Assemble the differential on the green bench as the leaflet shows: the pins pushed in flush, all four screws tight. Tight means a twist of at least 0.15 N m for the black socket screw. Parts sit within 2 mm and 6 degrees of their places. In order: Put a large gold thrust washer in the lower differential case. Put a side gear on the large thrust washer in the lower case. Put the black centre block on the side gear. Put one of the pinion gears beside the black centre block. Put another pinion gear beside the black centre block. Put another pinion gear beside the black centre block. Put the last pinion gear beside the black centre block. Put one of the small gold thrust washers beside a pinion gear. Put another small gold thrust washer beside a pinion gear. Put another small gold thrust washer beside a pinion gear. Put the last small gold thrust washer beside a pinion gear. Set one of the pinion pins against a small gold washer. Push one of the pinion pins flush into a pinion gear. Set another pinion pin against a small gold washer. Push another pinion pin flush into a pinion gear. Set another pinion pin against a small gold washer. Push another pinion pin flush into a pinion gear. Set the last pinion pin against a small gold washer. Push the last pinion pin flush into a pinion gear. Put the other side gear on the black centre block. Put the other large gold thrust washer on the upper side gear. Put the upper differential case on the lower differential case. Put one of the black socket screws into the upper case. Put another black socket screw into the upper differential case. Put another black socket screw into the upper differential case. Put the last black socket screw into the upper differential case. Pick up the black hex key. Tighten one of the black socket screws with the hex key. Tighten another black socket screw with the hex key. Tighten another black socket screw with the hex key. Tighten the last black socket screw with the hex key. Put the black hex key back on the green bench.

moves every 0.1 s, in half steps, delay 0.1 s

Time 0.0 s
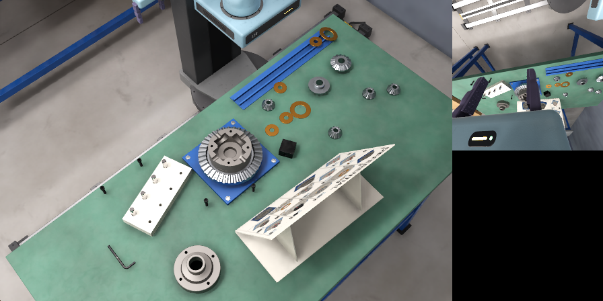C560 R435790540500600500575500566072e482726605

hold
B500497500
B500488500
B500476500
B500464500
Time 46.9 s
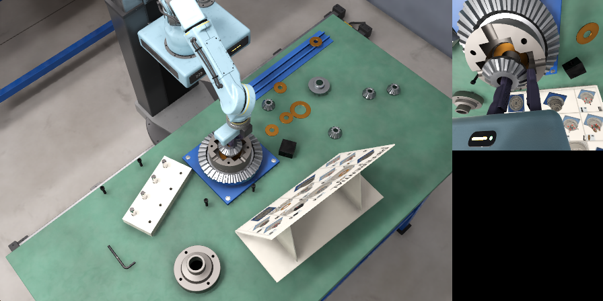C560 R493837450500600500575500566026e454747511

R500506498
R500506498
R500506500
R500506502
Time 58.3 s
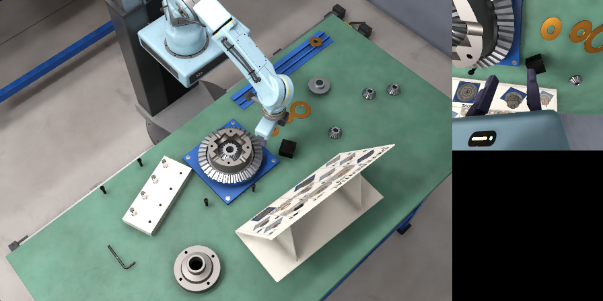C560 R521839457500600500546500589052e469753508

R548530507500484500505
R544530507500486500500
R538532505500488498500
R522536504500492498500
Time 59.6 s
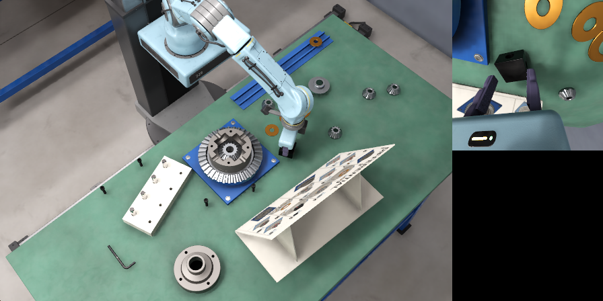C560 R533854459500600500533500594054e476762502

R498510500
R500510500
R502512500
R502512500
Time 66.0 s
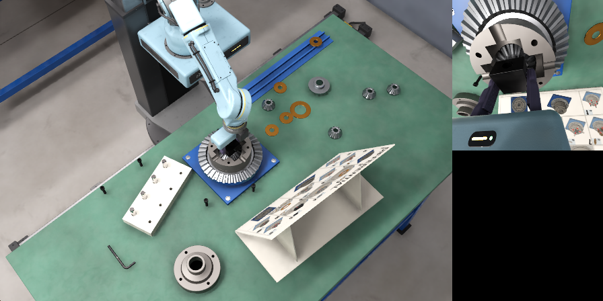C560 R490839448500600500575500566045e453748510

R502506502
R502504502
R500502500
hold
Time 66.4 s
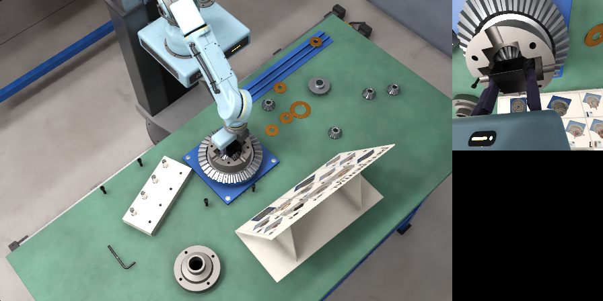C560 R490840449500600500575500566045e454749509

R500500498
R500500500
R500502502
hold
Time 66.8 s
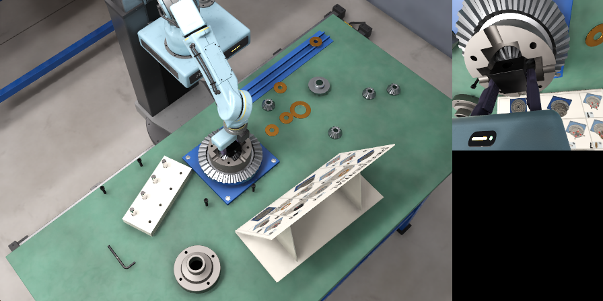C560 R490841448500600500575500566045e454749509

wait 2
R500498500
R500500502
R500502502
hold
R500498500
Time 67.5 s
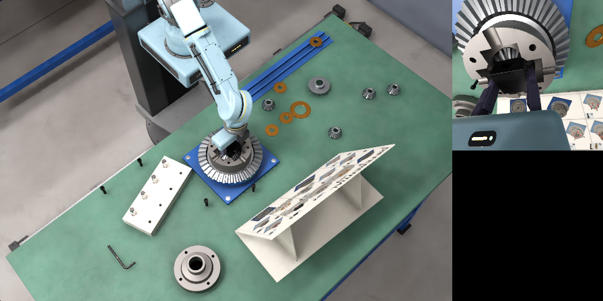C560 R490841449500600500575500566045e454749509

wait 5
R500500500500500500515
R500500500500500500508
hold
hold
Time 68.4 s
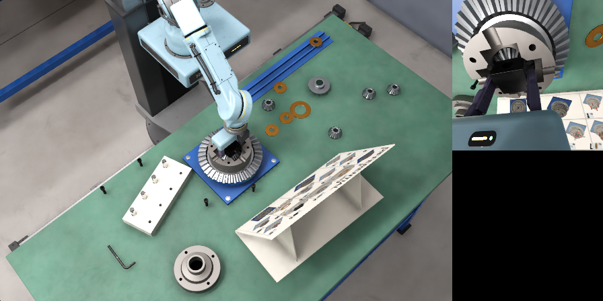C560 R490841449500600500575500566054e454749509

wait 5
R502498500
R504494502
R506484502
R504474502
R502470500
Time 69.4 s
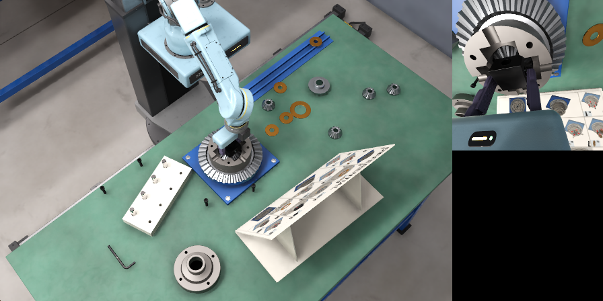C560 R491839449500600500575500566054e454748510

R500468500
R498470500
R498474502
R500484500
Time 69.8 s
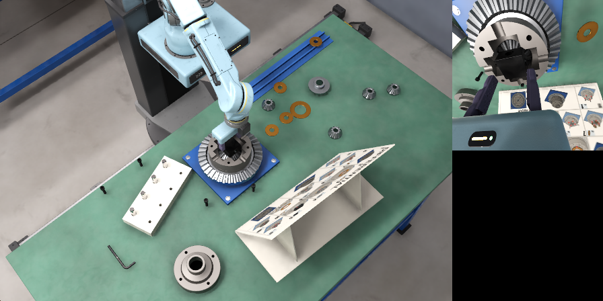C560 R491831449500600500575501566054e454745513

R500494500
hold
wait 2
R504502506502500502500
R507502517506500504500
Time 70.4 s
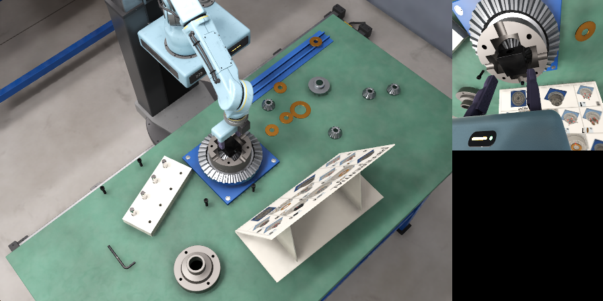C560 R491831449499600500575500566054e454745513

R512500525508500507500
R516496529509500509500
R524496536513500511500
R529496542515500513500
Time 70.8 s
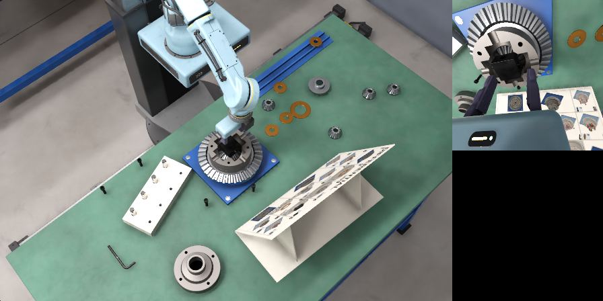C560 R494830455494600506575500566054e458745514

R533498550517500515500
R534498555519500517500
R534500557521500517500
R534500559521500517500
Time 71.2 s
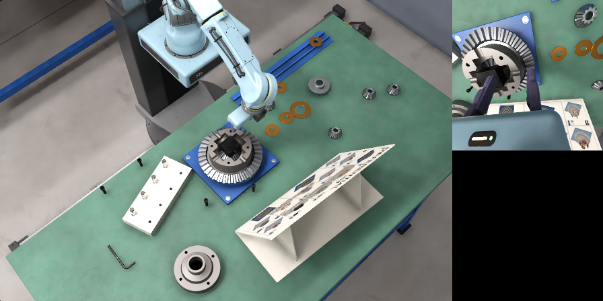C560 R502830466482596520575500566054e466747514

R534504557521500519500
R534510555523500520500
R530516556523500520500
R526520558523500520500
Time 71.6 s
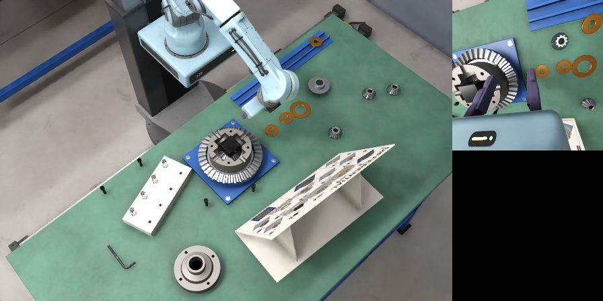C560 R509831479469588535575500566054e475751513

R526526556525500520500e537534481
R526530552525500520500
R526530554523500522500
R526530556523500522500
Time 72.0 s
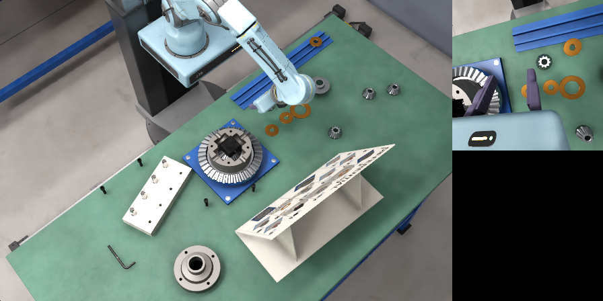C560 R515837491457575550575500566054e484758509

R525538548521500517500
R521544540517500513500
R516546525509500509500
R509546511504500504500
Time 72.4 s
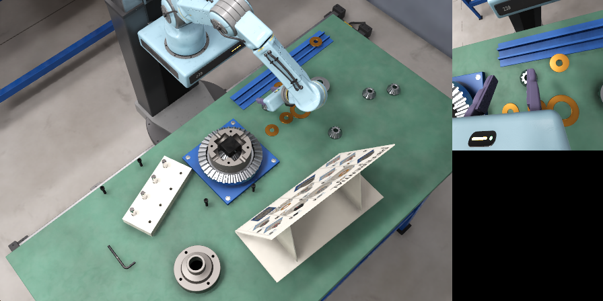C560 R520844500448562559575500566054e491765507

R504540504502500500500
R502532504
R504524502
R504518500
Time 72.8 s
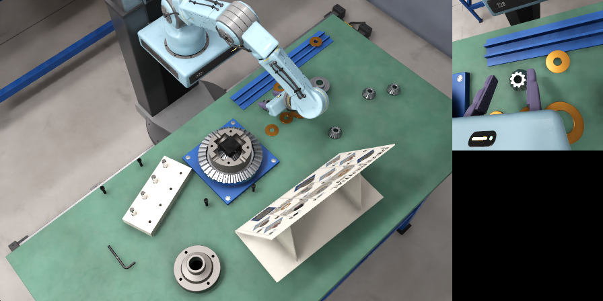C560 R521854502447560560575500566054e494772504

hold
R500502498
hold
R500500500
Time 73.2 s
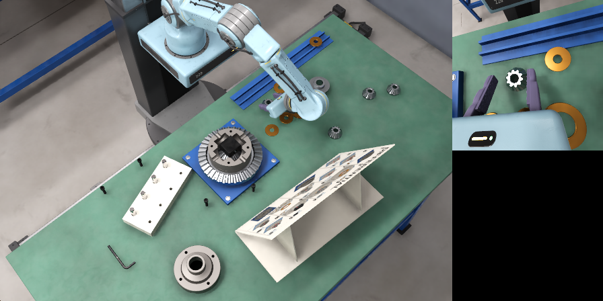C560 R522856502447560560575500566054e495773504

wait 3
R500504500
R500510500
R502512502
R504512502
